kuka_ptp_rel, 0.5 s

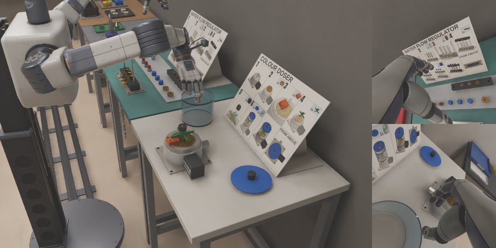R joints 108 11 -116 86 90 -101 148, 562 -98 152, 0 -1 -100, 20 -98 1, 48, tips 14 15 125, 24 78 125, 6 78 125, -10 41 66, -21 39 59. L joints 127 57 -92 116 83 -106 83, 479 277 384, 0 0 -100, -86 -52 0, 96, tips 15 12 123, 21 -106 124, 4 -106 125, -13 -107 122, -28 -104 102. Torso joints 715. Base. Camera 289 -1259 809, 17 82 -55, 98 -21 0

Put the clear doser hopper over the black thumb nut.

R: PTP_REL {A1 -3.61, A2 -8.82, A3 1.01, A4 -11.26, A5 -4.05, A6 2.43, A7 -9.58}
L: PTP_REL {A1 0.01, A2 -0.15, A3 0.00, A4 0.03, A5 0.03, A6 -0.05, A7 0.15}
